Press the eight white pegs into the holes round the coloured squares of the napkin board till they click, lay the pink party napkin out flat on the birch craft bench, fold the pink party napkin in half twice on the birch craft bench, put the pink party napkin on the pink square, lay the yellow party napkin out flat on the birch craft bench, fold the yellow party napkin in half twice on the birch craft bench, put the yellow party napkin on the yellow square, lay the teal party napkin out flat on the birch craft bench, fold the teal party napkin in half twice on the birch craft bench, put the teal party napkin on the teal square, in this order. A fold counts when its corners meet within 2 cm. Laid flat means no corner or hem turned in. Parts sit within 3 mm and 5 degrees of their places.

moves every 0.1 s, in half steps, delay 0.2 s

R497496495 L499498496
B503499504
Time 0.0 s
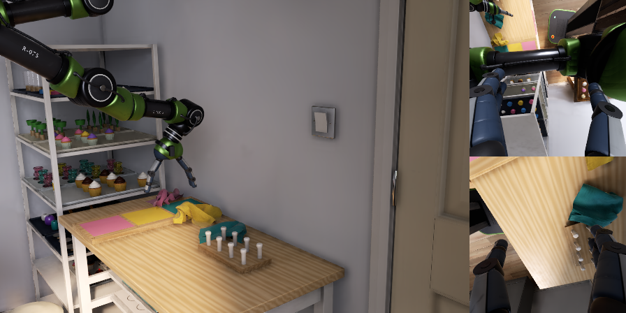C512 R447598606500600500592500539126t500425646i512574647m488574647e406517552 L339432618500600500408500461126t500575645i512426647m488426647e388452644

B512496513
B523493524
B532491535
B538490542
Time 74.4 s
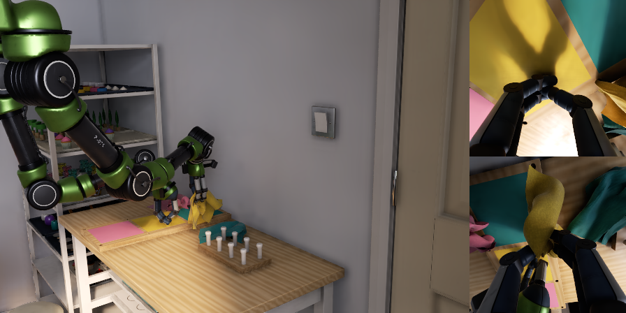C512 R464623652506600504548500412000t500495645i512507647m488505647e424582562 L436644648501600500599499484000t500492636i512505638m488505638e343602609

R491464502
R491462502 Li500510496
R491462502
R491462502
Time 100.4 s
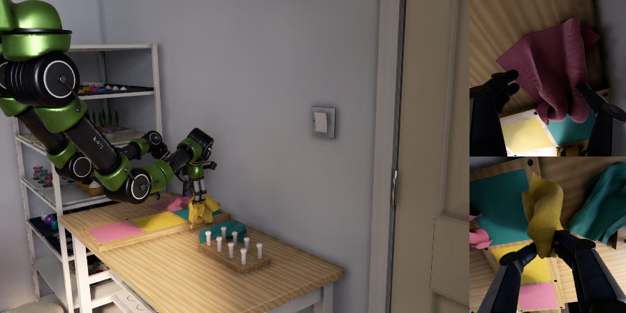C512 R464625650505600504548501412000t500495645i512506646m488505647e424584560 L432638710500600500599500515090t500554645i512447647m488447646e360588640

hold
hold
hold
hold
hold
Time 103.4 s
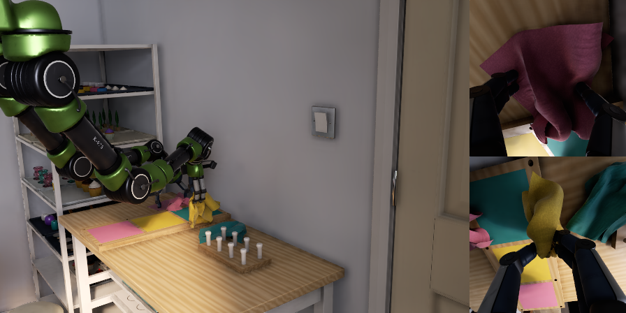C512 R464624650505600504548501412000t500495645i512506646m488505647e424584560 L433646710500600500599500515090t500554645i512447646m488447646e360587641

hold
Lt500495500i500506500m500506500
hold
L498500498t500495500i500506500m500506500
L498502498t500495500i500506500m500506500
Lt500495500i500506500m500506500
Lt500495500m500506500
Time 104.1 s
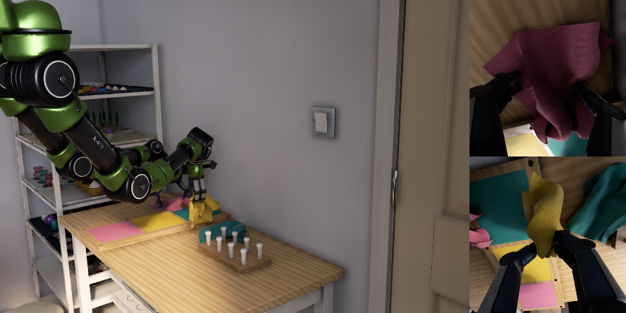C512 R464624650505600504548501412000t500495645i512506646m488505647e424584560 L433646710500600500599500515081t500550645i512452646m488452646e360587641

Lt500495500i500506500m500506500
Lt500495500i500505500m500506500
Lt500495500i500505500
Lt500495500i500505500m500505500
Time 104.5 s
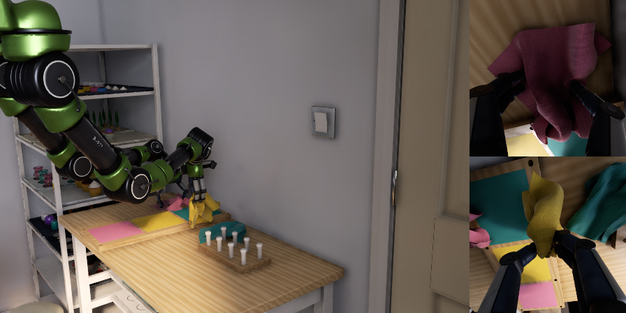C512 R464624650505600504548501412000t500495645i512506646m488505647e424584560 L433646711500600500599500515070t500545645i512457646m488457646e360587641

Lt500495500i500505500m500505500
L499504496t500495500i500505500
Lt500495501i500505501m500505501
L499502496t500495500i500505501m500505501
Lt500495500
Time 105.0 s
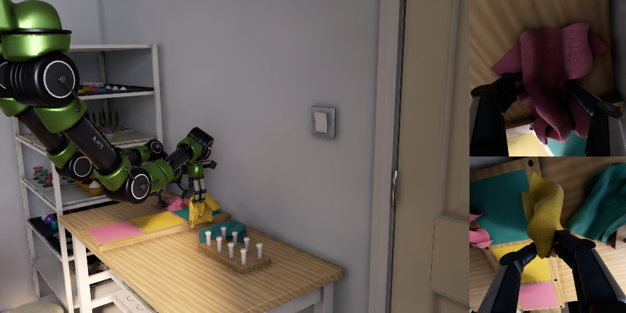C512 R464624650505600504548501412000t500495645i512506646m488505647e424584560 L433646711500600500599500515060t500539645i512462646m488462646e360587641

Lt500495500i500505500m500505500
Lt500495500i500505500m500505500
Lt500495500i500505500m500505500
L500502498t500495500i500505500m500505500
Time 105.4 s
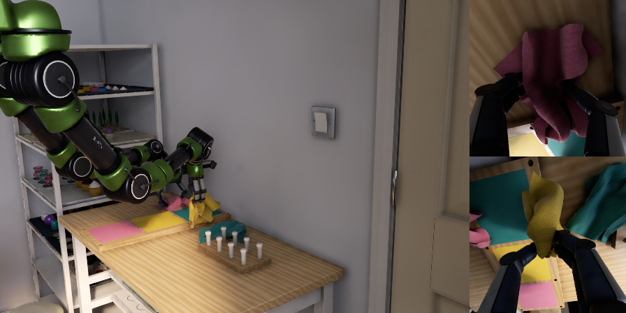C512 R464624650505600504548501412000t500495645i512506646m488505647e424584560 L432646710500600500599500515051t500534645i512466647m488466647e360587641

Lt500495500i500505500m500505500
Lt500495500i500505500m500505500
Lt500495500i500505500m500505500
Lt500495500i500505500m500505500
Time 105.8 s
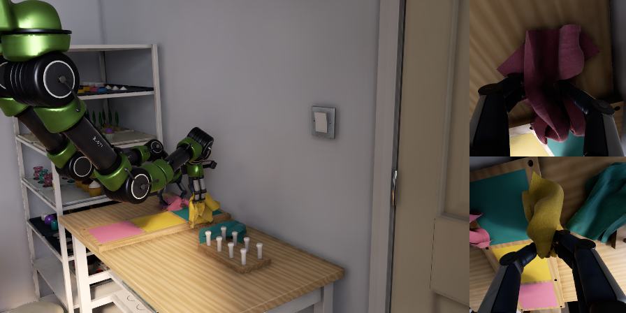C512 R464624650505600504548501412000t500495645i512506646m488505647e424584560 L433646710500600500599500515040t500528646i512470647m488471646e360587641

Lt500495500i500505500m500504500
Lt500495500i500505500m500504500
Lt500495500i500505500m500504500
Lt500495500i500505500m500504500
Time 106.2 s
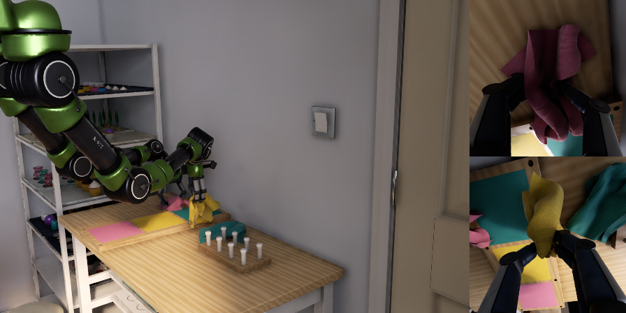C512 R464624650505600504548501412000t500495645i512506646m488505647e424584560 L433646711500600500599500515030t500523646i512475646m488476646e360587641

Lt500495500i500505500m500504500
Lt500495500i500505500m500504500
Lt500495500i500505500m500504500
Lt500494500i500505500m500504500
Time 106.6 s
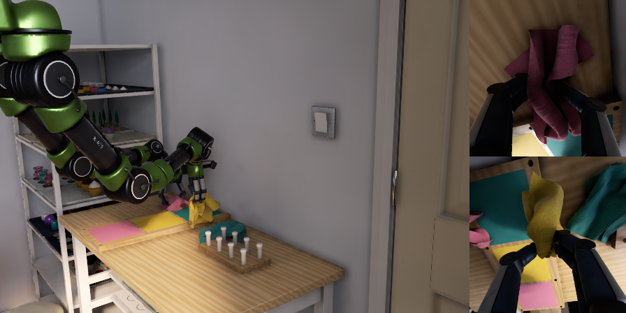C512 R464624650505600504548501412000t500495645i512506646m488505647e424584560 L433646711500600500599500515021t500518646i512481646m488480646e360587641

Lt500494500i500505500m500504500
L496504497t500494499i500505500m500504500
Lt500494499i500505500m500504500
Lt500494500i500505500m500504500
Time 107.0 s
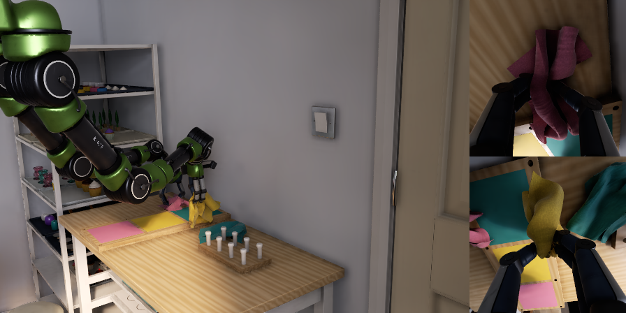C512 R464624650505600504548501412000t500495645i512506646m488505647e424584560 L433646711501600500599499515011t500513646i512486647m488484646e360587641

Li500505500m500504500
Lt500499500i500506500m500505500
Li500507499m500505500
Li500507499m500506500
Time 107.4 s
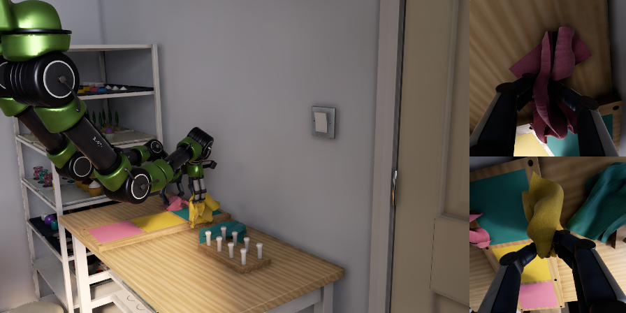C512 R464624650505600504548501412000t500495645i512506646m488505647e424584560 L433646711501600500599499515005t500510647i512489647m488487647e360587641

Li500501499m500506500
Lt500499499m500506499
Lm500506499
Lm500506499
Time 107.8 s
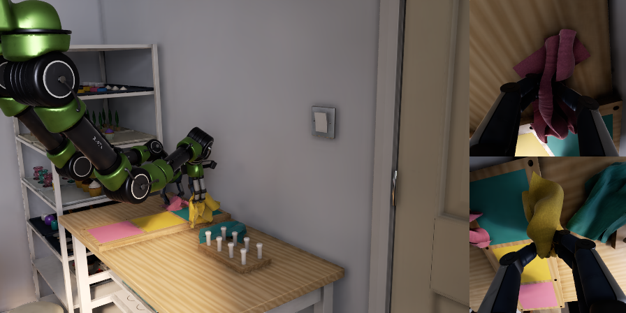C512 R464624650505600504548501412000t500495645i512506646m488505647e424584560 L433646711500600500599500515001t500511646i512493647m488493647e360587641

Lt500492497i500505498m500505498
Lt500480490i500515493m500514493
Lt500469481i500524487m500522487
Lt500467478i500526485m500525485
Li500525486
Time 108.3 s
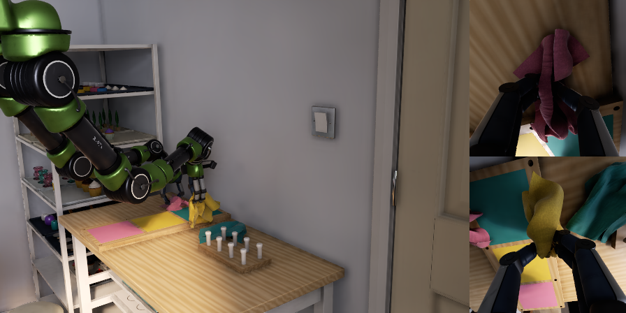C512 R464624650505600504548501412000t500495645i512506646m488505647e424584560 L433646711500600500599500515000t500510645i512493646m488495646e360587641

hold
hold
hold
hold
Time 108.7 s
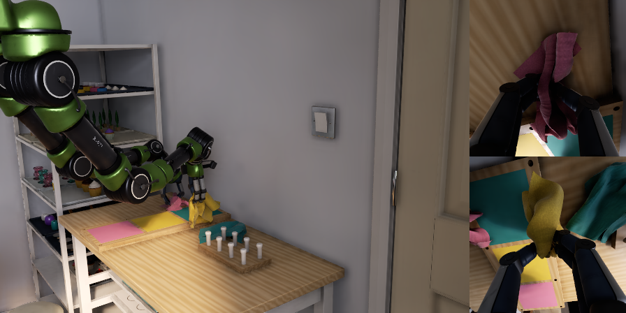C512 R464624650505600504548501412000t500495645i512506646m488505647e424584560 L433646711500600500599500515000t500509645i512494646m488495646e360587641

hold
hold
Lt500469480
hold
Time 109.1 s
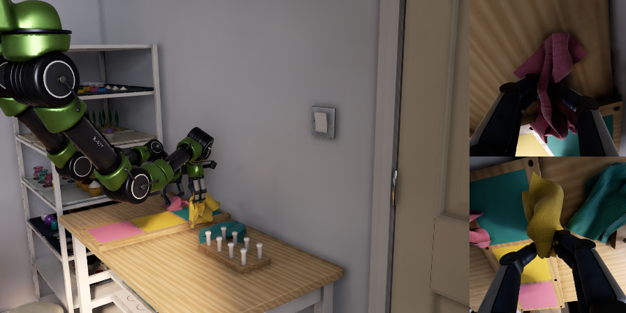C512 R464624650505600504548501412000t500495645i512506646m488505647e424584560 L433646711500600500599500515000t500509644i512494646m488495646e360587641

hold
hold
hold
hold
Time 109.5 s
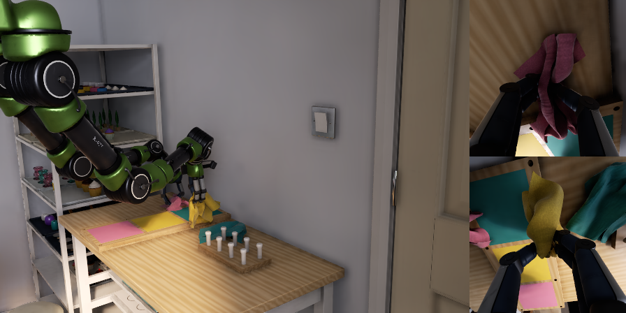C512 R464624650505600504548501412000t500495645i512506646m488505647e424584560 L433646711500600500599500515000t500509644i512494646m488495646e360587641

hold
hold
hold
hold
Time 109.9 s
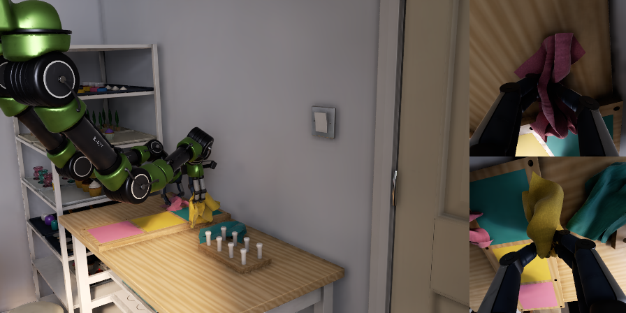C512 R464624650505600504548501412000t500495645i512506646m488505647e424584560 L433646711500600500599500515000t500508644i512494646m488495646e360587641

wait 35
R500500498
R500504498 L496502497
R500508498 L496502499
R500510500 L495500503
R500512500 L493500505
R500512500 L493498505
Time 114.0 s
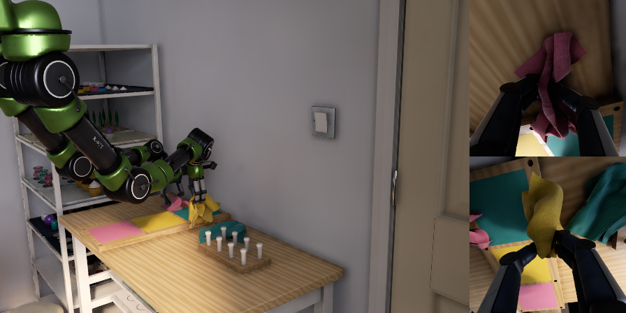C512 R464625650505600504548501412000t500495645i512506646m488505647e424584560 L433646711500600500599500515000t500508644i512494646m488495646e360587641

R500512500 L493498505
R500514500 L493496505
R500514500 L495496505
R500514500 L495496505
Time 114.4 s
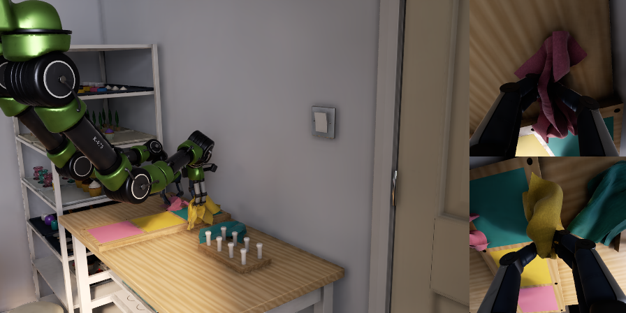C512 R464627651505600504548501412000t500495645i512506646m488505647e424584560 L432646712500600500599500515000t500508644i512494646m488495646e360587641

R500512500 L493496505
R500512500 L493498505
R500512500 L493498505
R502512500 L491498506
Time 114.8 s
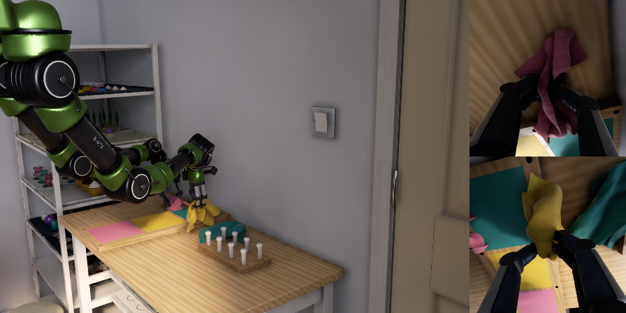C512 R464630651505600504548501412000t500495645i512506646m488505647e424584560 L431646713500600500599500515000t500508644i512494646m488495646e360587642

R502512498 L491498506
R502512498 L488498508
R500514498 L488498508
R502514498 L488498508
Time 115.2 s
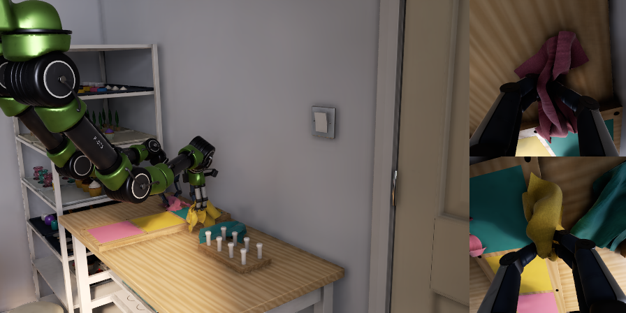C512 R465632651505600504548501412000t500495645i512506646m488505647e424584560 L430645714500600500599500515000t500508644i512494646m488495646e359587642

R503512496500500498500 L490498508
R503512495 L490500510
R503512495 L490500510
R503512496 L489500512
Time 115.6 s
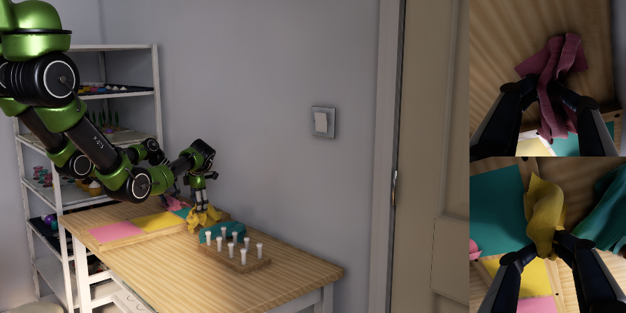C512 R465634651505600504548501412000t500495645i512506646m488505647e424584560 L428645716500600500599500515000t500508644i512494646m488495646e359587643

R505512497 L489500512
R505510497 L489500512
R505510495 L487500512
R503510495 L487500512
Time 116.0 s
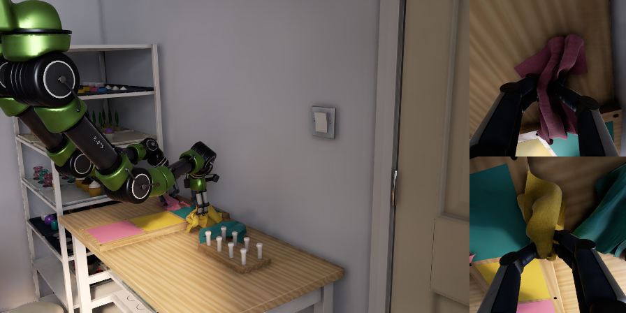C512 R466637651506600504548501412000t500495645i512506646m488505647e424584560 L427645718500600500599500515000t500508644i512494646m488495646e359586644

R503512495 L488500510
R503512496 L488500510
R503510496 L490500510
R503510496 L489500512
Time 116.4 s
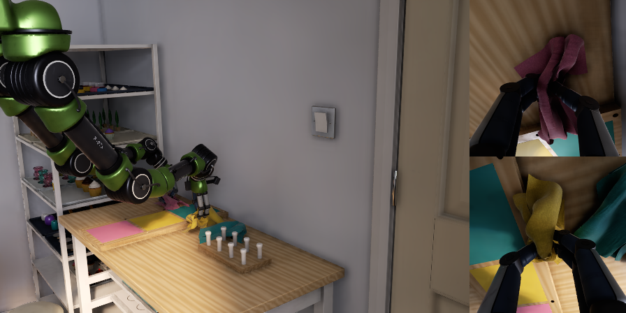C512 R467639650506600504548501412000t500495645i512506646m488505647e424584560 L425645720500600500599500515000t500508644i512494646m488495646e358585645

R503510495 L489500512
R503510495 L487500512
R505510495 L487502512
R505510497 L490502510
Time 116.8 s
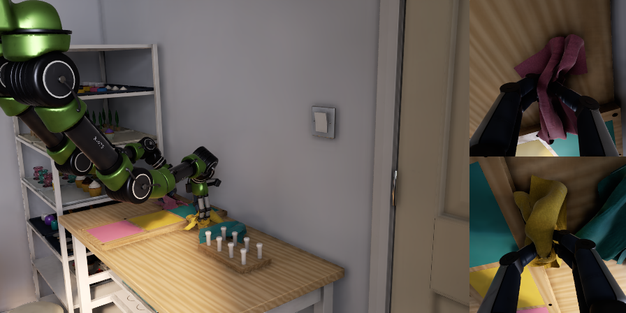C512 R467641650506600504548501412000t500495645i512506646m488505647e425584560 L423645722500600500599500515000t500508644i512494646m488495646e358585647

R503508496 L490500510
R500506498
R500504498 L493500505
hold
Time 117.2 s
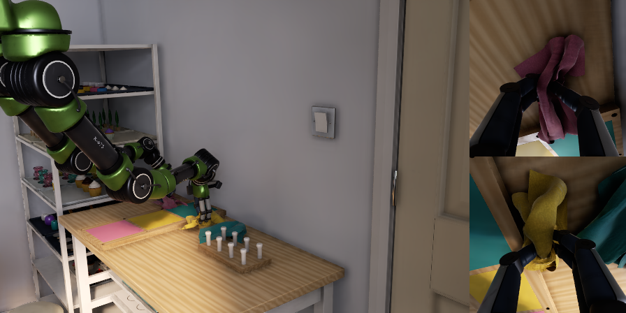C512 R468642650506600504548501412000t500495645i512506646m488505647e425584560 L422645723500600500599500515000t500508644i512494646m488495646e358584648

hold
hold
hold
hold
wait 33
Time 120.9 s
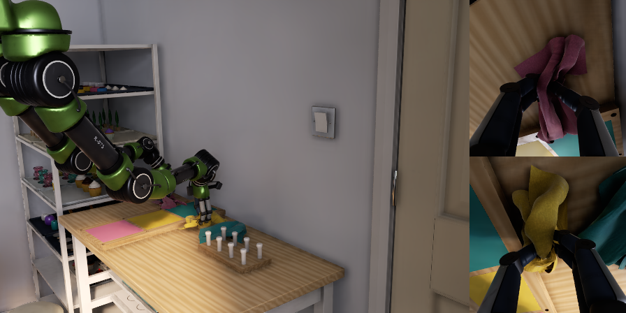C512 R468643650506600504548501412000t500495645i512506646m488505647e425583560 L422645724500600500599500515000t500508644i512494646m488495646e357584648

R501498496 L498500502502502502500
R501500494 L495500503
R504500493 L495498503502502502500
R504500493 L495498505504502503500
R504500493 L495498505504502503500
R502500490 L495498505504502503500
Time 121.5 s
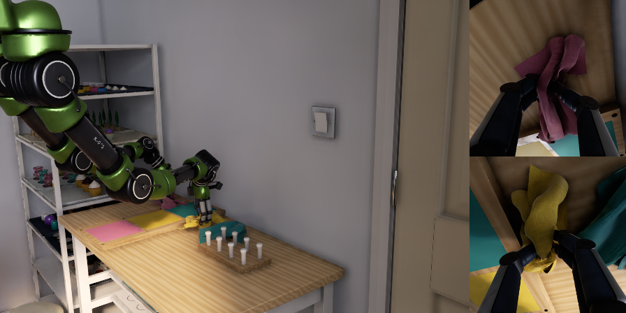C512 R469643649506600504548501412000t500495645i512506646m488505647e425584560 L421645724500600500599500514000t500508644i512494646m488495646e358584648

R504500491 L495498503504502503500
R504500493 L493498503504502503500
R504500493 L493498503504502503500
R504500493 L495498503504502503500
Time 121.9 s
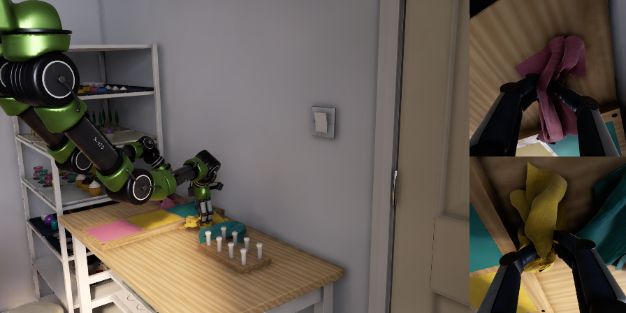C512 R469643648506600504548501412000t500495645i512506646m488505647e425584559 L421645725498600502599501513000t500508644i512494646m488495646e358584649

R504500491 L495498505504502503500
R505500493 L495498505504504503500
R504500493 L495498505
R504502493 L493498505504502503500
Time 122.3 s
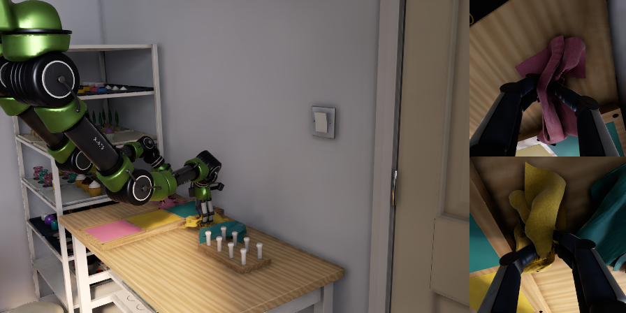C512 R470643647506600504548501412000t500495645i512506646m488505647e426584558 L420645726497600504599503511000t500508644i512494646m488495646e358584649

R504502493 L493500505504502503500
R504500493 L493500505504502503500
R504500493 L493500505504502503500
R504500491 L493498505503502505500
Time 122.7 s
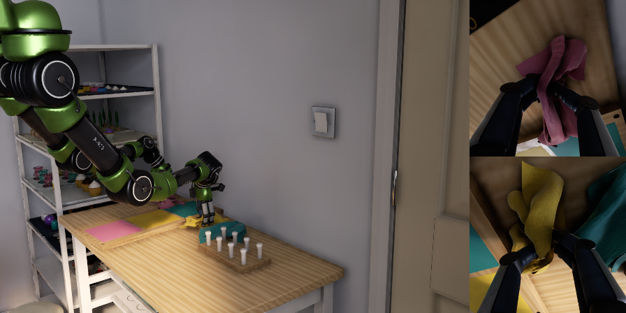C512 R471644646506600504548501412000t500495645i512506646m488505647e426585558 L420645727496600505599504510000t500508644i512495646m488495646e358583649

R504500491 L493498505503502505500
R504500491 L493498505504502503500
R504500491 L493500505505502503500
R504500491 L493500507505502503500
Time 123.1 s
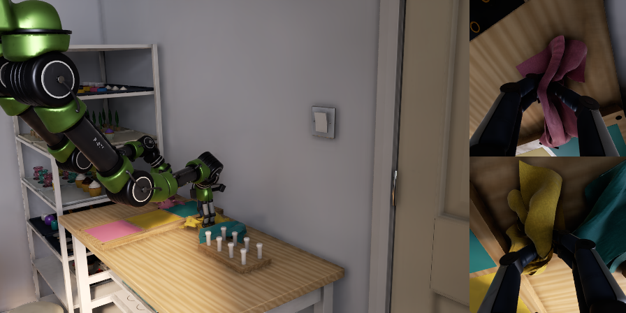C512 R471644645506600504548501412000t500495645i512506646m488505647e426585557 L419645727494600506600505508000t500508644i512495646m488495646e358583649

R504500491 L493498507
R506500491 L493498507504502503500
R506500491 L493500507504502503500
R506500491 L493500507503504505500
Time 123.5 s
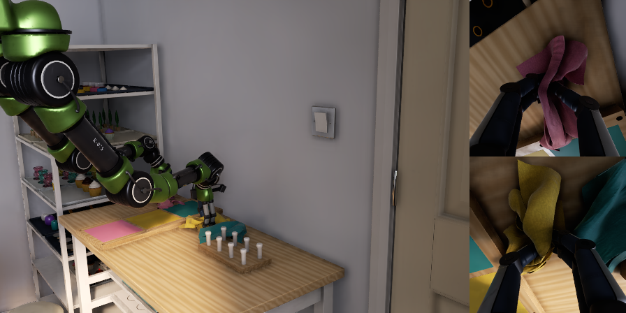C512 R472644644506600504548501412000t500495645i512506646m488505647e426585557 L418645728493599508600506507000t500508644i512495646m488495646e358583649

R506500491 L493500507
R506500489 L493500507505502503500
R506502489 L493500507505502503500
R506502489 L492498509505502503500
